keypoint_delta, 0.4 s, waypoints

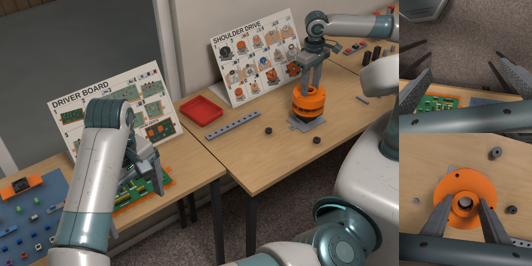R 341 894 1212, 2 100 -3, -78 0 -62, 49. L -190 688 534, 0 100 0, -64 0 -77, 128. Base. Camera 1046, -5 66 75, 100 8 0

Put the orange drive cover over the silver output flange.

R500512500491500494507500506 L500500500 B500500500
